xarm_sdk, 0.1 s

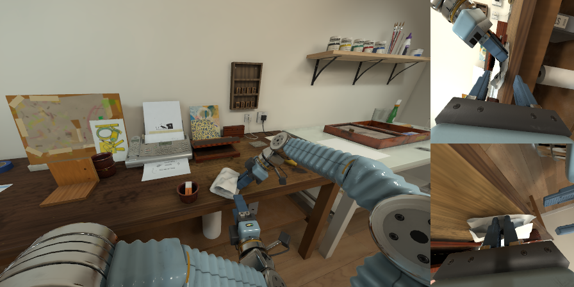R 471 -251 19, 29 54 -79, -88 48 0, 13. L 378 -201 14, 98 -19 0, 0 0 -100, 52. Camera 60 -28 390, 88 -26 -40, -29 -96 0
right.set_servo_cartesian([471.2, -250.5, 19.0, 180.0, 38.1, -118.4])
right.set_gripper_position(117)
left.set_servo_cartesian([378.2, -200.6, 14.1, -90.1, -0.2, -100.8])
left.set_gripper_position(467)

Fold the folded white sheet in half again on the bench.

right.set_servo_cartesian([471.7, -250.3, 17.2, 179.9, 38.0, -118.5])
right.set_gripper_position(118)
left.set_servo_cartesian([382.6, -196.9, 17.4, -89.9, -0.2, -108.3])
left.set_gripper_position(440)
